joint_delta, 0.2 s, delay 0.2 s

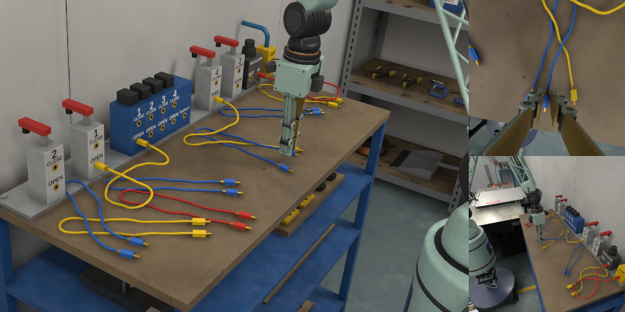R joints 22 31 128 1 21 153, 572 -218 52, 1 0 -100, 8 -100 0, 15. Torso joints 128. Base. Camera -28 1145 823, 42 -77 -48, -85 -52 9

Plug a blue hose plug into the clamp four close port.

R504467423492613148485 B500500500
